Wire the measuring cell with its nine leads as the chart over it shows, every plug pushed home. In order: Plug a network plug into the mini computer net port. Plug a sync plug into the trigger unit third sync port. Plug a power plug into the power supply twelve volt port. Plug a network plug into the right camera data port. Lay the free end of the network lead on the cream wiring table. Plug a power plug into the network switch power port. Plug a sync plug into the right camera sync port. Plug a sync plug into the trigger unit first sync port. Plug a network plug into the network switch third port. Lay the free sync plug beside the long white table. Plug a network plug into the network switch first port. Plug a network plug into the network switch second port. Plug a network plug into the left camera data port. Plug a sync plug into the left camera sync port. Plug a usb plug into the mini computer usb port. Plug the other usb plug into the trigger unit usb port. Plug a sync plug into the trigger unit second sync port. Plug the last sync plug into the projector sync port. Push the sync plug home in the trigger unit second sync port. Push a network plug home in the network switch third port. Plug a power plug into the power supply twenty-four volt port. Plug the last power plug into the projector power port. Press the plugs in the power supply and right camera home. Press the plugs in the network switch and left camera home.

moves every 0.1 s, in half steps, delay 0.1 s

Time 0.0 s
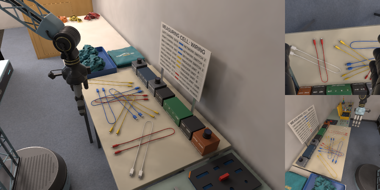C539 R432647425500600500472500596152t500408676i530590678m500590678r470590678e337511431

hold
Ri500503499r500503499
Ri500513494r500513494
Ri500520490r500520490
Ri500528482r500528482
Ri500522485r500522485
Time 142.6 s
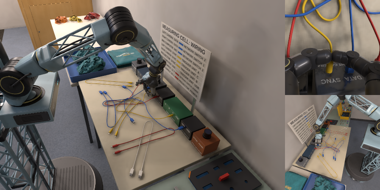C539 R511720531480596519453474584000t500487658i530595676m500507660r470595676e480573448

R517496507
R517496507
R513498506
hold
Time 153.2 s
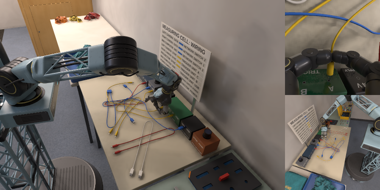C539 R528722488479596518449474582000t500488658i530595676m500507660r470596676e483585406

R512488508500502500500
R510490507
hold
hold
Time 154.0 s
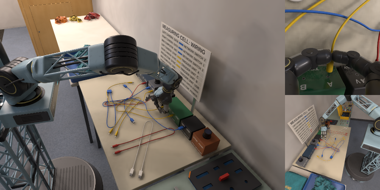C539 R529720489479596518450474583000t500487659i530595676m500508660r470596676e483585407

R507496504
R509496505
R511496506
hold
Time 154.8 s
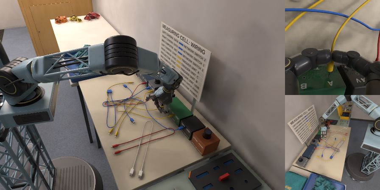C539 R529720489479596518450474583000t500487659i530595676m500508660r470596676e483585407

R498502499
R491506495501498498500
R486508491
R484504491
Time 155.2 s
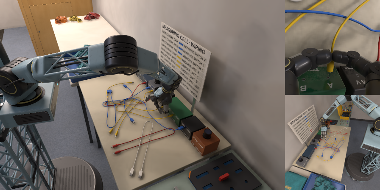C539 R528721489480596518450474582000t500487658i530595676m500508660r470596676e483585407

R485502493
R491500495
R494500498
hold
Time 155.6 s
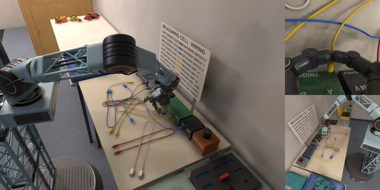C539 R526722487480596518449474582000t500487658i530595676m500508660r470596676e482583405

hold
R506490502501502503500
R512482502501506503500
R514484502499508502500
R511494504500506500500
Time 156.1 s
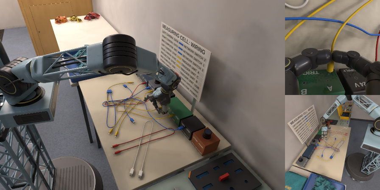C539 R527720488479596519451473583000t500487658i530595676m500508660r470596676e482583405

R509500505
R506502502
R503504503
R505506504
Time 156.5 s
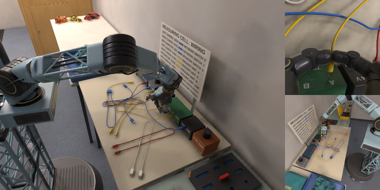C539 R529719488479596520454473584000t500487658i530595676m500508660r470596676e482583406

R507504504
R505500504
R505496506
R505496504500498500500
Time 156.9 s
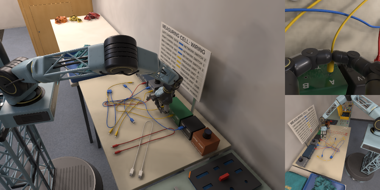C539 R530720489479596520453473584000t500487658i530595676m500508660r470596676e483584406

hold
hold
hold
R507498504
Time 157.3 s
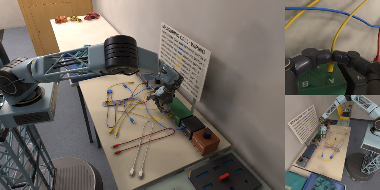C539 R530720489479596519453473584000t500487658i530595676m500508660r470596676e483585407

R511496506
R514498509501498498500
R512498508
R516498509
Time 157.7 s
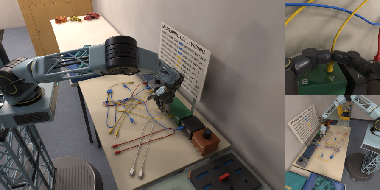C539 R531720490479596519452473583000t500487658i530595676m500508661r470596676e483585408

R518496508
hold
R511496506
hold
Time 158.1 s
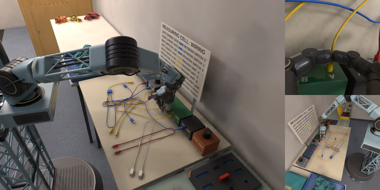C539 R532720491479596519452473584000t500487658i530595676m500508661r470596676e483586408

hold
R506496502500498500500i500503499m500489493r500502499
R500496500t500502497i500514492m500497496r500513493
R496496499t500496499i500521488m500505499r500521488
Rt500494500i500521487m500508500
R497494497t500494500i500518487m500509501r500516489
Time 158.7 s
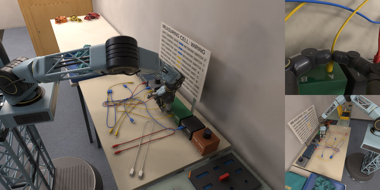C539 R532720491479596519452473583000t500486658i530606671m500509660r470606670e483586408

R497492497t500496500i500511491m500506501r500511491
R495486496500504500500t500499500i500507494m500502500
R490476497499512497500
R477462493495528496500r500503497e474440490
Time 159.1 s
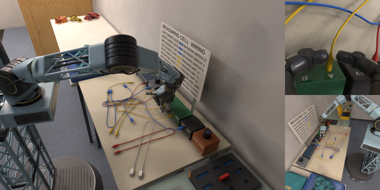C539 R532718490479596519452473584012t500481658i530623658m500517660r470622659e483584407

R460454487494546494500t500499500m500501500e461410496
R445460483492560493500t500495500m500505500
R433472479489568494500t500492500m500508500r500504496
R424486480489572496500t500491500m500509500
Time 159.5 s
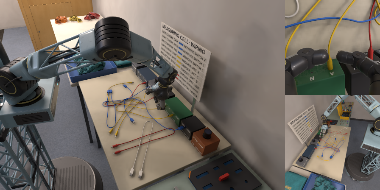C539 R525710488489597520478478595014t500481658i530625657m500517660r470622660e475567408

R422494480486574498500t500493500
R421498479485572500500
R424500480485570500500
R425500478487570502500
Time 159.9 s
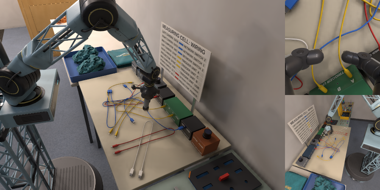C539 R509708483500599514528487595030t500472658i530625657m500526660r470622659e464546423

R423500478486572504500
R425508478486568506500
R428518482487556507500
R444530484492538506500
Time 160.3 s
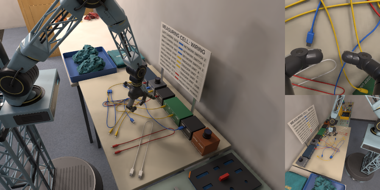C539 R494709478503600505571495570031t500471658i530625657m500526660r470622659e454535443

R466538489495522503500
R483536495497510503500
R494528500
R501516498
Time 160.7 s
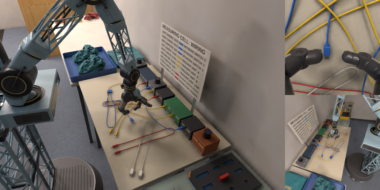C539 R486716476500600500584499555032t500471658i530625657m500526660r470622659e455537453

hold
hold
hold
R500500500t500503500m500499500r500503497
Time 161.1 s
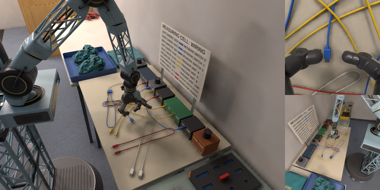C539 R486718476500600500584500555032t500471658i530625657m500526660r470622659e456539454

R499510497501500498500t500506500m500496500
R497522495t500507500m500495500
R494532494501498498500t500505500m500495500r500503497
R492536491501498496500m500495500
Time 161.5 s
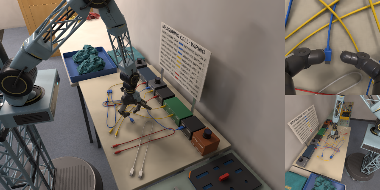C539 R485721475501600500584499555023t500477658i530625657m500523660r470621660e457540455

R492534491t500502500m500495500
R494528494t500502500
R497522497501500498500t500499499m500498499
R499516497t500502498i500496503m500494497r500502498
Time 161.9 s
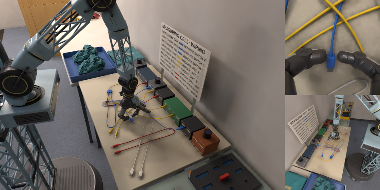C539 R484727474502600501583498556016t500479658i530625657m500518660r470621661e460545459

Rt500502500i500499500m500499500r500504496
Rt500502499i500499501m500497499r500503497
Rt500500501i500503498m500501502r500505496
Rt500503501m500497501
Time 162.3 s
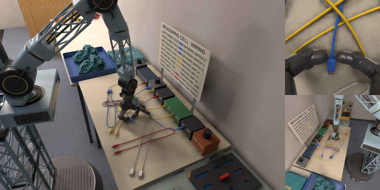C539 R484729474503600501583497556011t500480657i530624658m500515659r470620661e461547460

Rt500504501m500496501
Rt500505500m500495500
Rt500505500m500495500
Rt500500499m500495500
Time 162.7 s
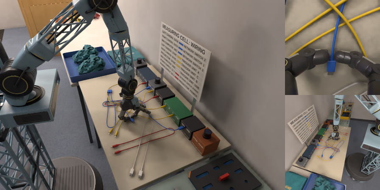C539 R484729474503600501583497556005t500484658i530625657m500512660r470623659e461547460

Rt500499500m500495500
R500496500t500501499m500497498
R500492500t500505498i500496503m500495496r500499501
R499484502i500492507m500495496r500494505
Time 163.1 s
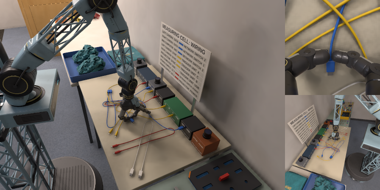C539 R484728474503600501583497556001t500484658i530625657m500508660r470623659e461546460

R499478502i500492507m500496498r500492506
R500472500i500492506r500491507
R500472500i500492506r500492506
R500480500r500492505
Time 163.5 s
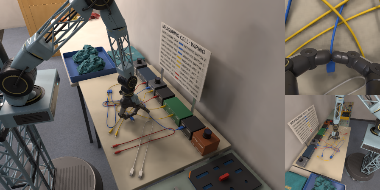C539 R484724474503600501583497556000t500486658i530615665m500508660r470614665e458543458

R500492500i500492505r500493505
hold
Ri500494504r500494503
R500498500i500494503r500498501
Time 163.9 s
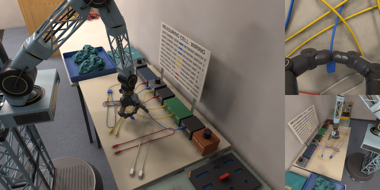C539 R484722474503600501583497556000t500486657i530607670m500508660r470607671e457541457

R500488500500494500500
R502476501500486500500r500497501
R503458509500474500500i500496502r500497502
R507446523500464500500t500504498i500496502m500495497r500496502
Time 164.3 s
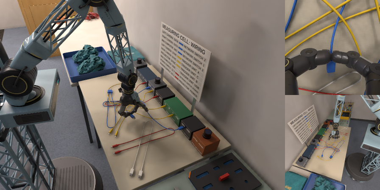C539 R484719474503600501579497561000t500486657i530602673m500508660r470603673e456539455

R512448542500460500500i500495502m500493496r500496502
R517458558500458500500t500505498i500496502m500492496r500497501e492488472
R516470570499458502500t500505497i500497501m500491495r500497501e502500486
R510478574499458502500t500506497i500498501m500490494r500497501e507506498
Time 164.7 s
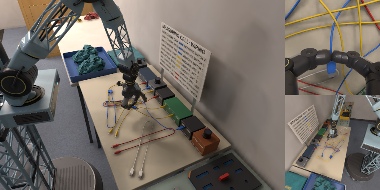C539 R487709484503600502558497581000t500486658i530597675m500507660r470599675e452534450

R505486577502458501500t500507496m500489493r500496501
R503490578502458501500r500497501
R501494578500460500500
R500496580500460500500
